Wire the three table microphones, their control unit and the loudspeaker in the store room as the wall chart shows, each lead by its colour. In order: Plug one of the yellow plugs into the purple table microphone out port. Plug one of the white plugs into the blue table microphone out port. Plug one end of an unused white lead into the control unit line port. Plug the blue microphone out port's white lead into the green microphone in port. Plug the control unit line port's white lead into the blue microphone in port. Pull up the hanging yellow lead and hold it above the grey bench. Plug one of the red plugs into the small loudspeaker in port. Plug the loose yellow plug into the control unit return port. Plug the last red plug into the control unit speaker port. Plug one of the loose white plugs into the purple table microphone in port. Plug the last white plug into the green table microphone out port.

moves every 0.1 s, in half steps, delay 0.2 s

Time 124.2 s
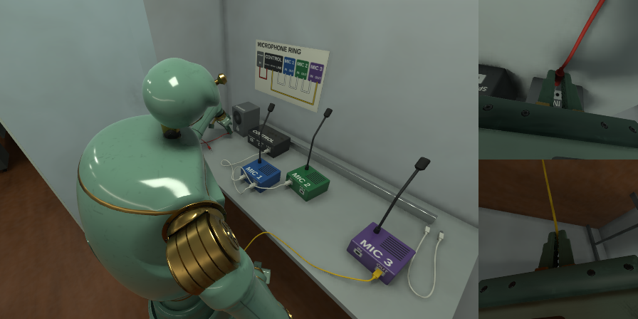C537 R515751374514579560403500522004e519656291 L479667544533591525441500581012e431641466

L507502523
L509500510
L508498506
L510498508
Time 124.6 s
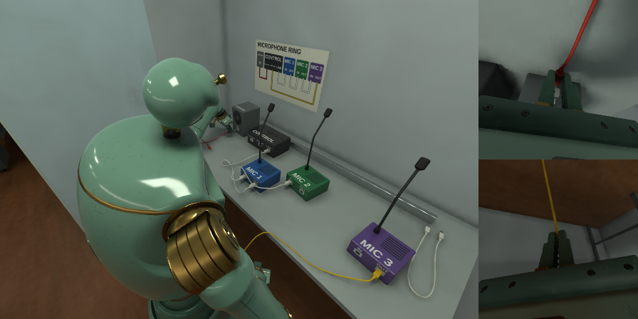C537 R515751374514579560403500522004e519656291 L480668548534591525441500581012e433639469

L515498511
L520498514502500500500
L525498517
L525498519
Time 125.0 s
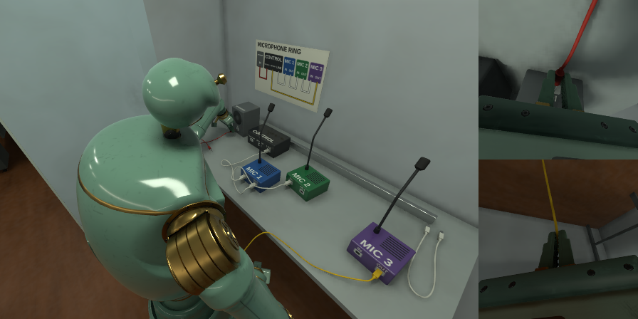C537 R515751374514579560403500522004e519656291 L483668550534591525441500581012e435637470

L525498517
L523500517
L520502514
L517504512
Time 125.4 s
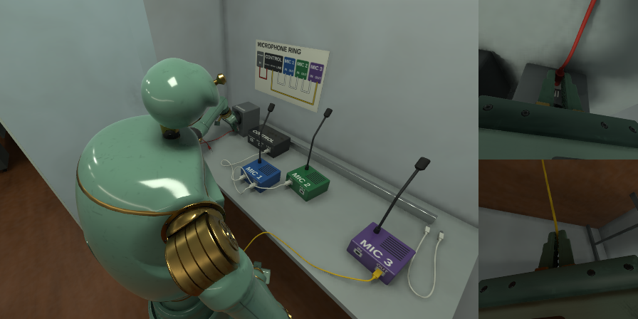C537 R515751374514579560403500522004e519656291 L487668553533591525441499581012e439633473

hold
L512504507
L507502503
L504500499
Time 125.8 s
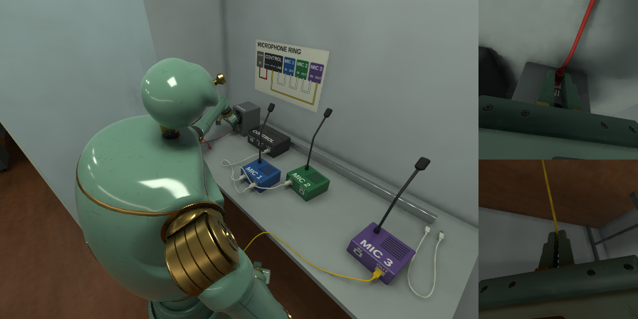C537 R515751374514579560403500522004e519656291 L488668554533591525441499581012e441632474

L501500498
L501498496
L501498496
hold
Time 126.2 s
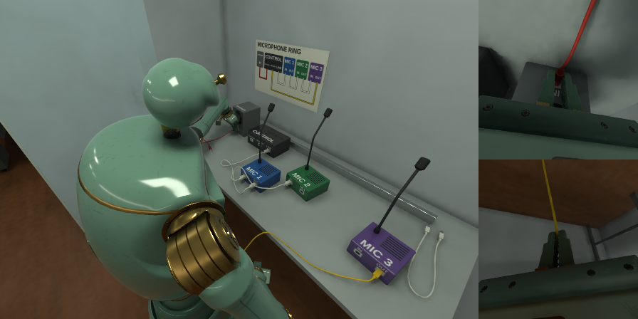C537 R515751374514579560403500522004e519656291 L488668554533591526441499580012e440633473

hold
R502470483492504502500
R500440465484510504500
R500426455479512505500
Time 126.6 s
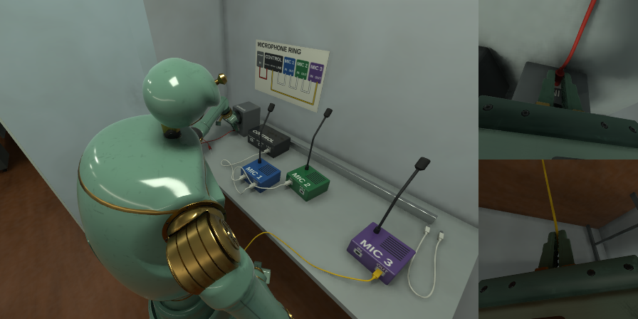C537 R515750374514580559403500523004e519656291 L488668554533590526440499580012e440633473

R499422453479512505500
R501414451479510507500e547454462
R501408452479510507500e543452465
R504404454479512507500e538452468 L499498496
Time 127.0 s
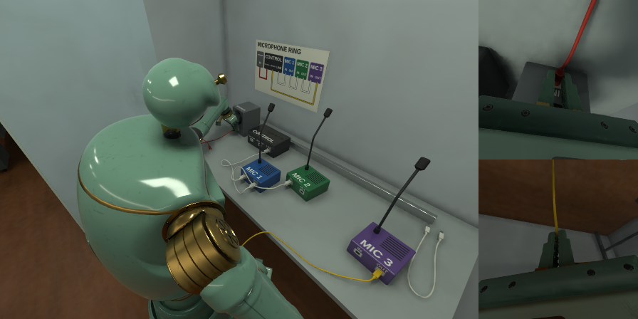C537 R515734364515588545405501531004e529648283 L488668554534590526440499580012e440633473

R508400457479512507500
R509398461481510507500
R511396467483508506500
R513394476485508506500e535454492
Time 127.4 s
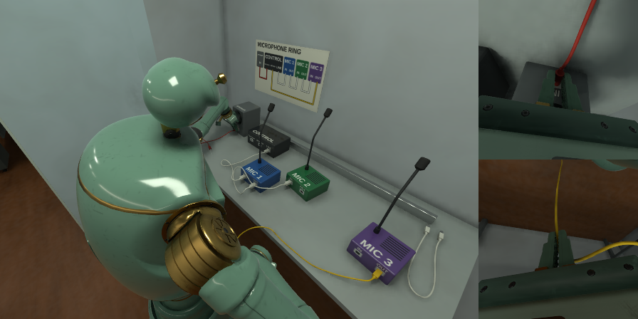C537 R517713355514594531408501539004e538638275 L488668554534590526440499580012e440633473

R515394486489508505500e538450503
R517394494489508505500
R519392502491508504500
R521394511493506504500
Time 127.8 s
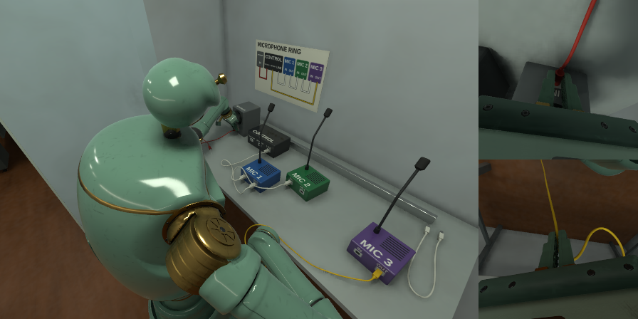C537 R520690350512597521410501544004e544628272 L488668554534590526440499580012e440633473

R525396519495506503500
R532400530497506503500
R538402538496506501500
R541406542496508501500
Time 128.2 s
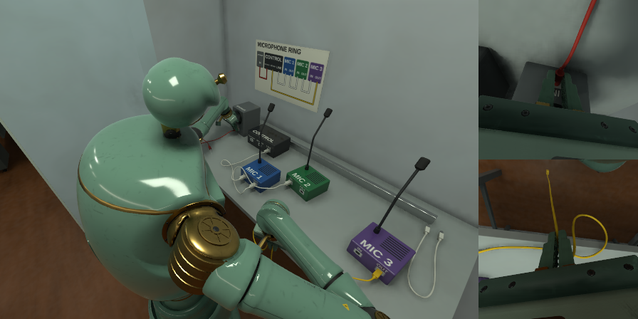C537 R525668353510598517412501548004e553616278 L488668554534590526440499580012e440633473

R539408544498506500500
R537406545500506500500
R533404544
R526402539502504500500
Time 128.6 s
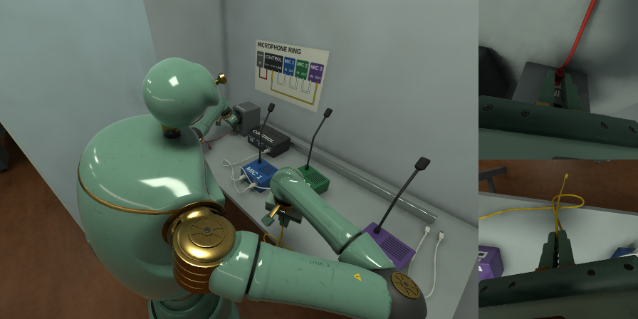C537 R534648363510598514415502552004e560600287 L488668554534590526440499580012e440633473

R518398535504504499500
R508394527507502496500e498434519
R501392520513502493500
R495392515516502490500
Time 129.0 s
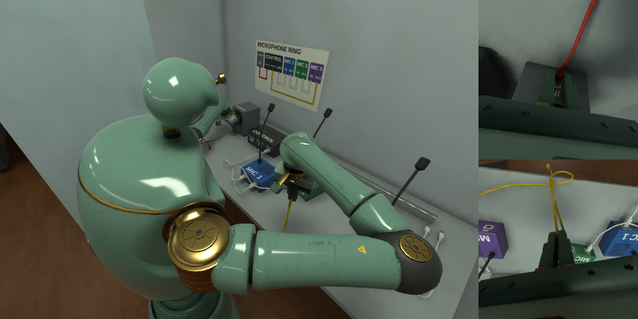C537 R539626371511598515416501555004e561583294 L488668554534590526440499580012e440633473

R491390512518500488500
R487388507518500488500
R484390504518500490500e479438491
R482390502518500490500e481446488
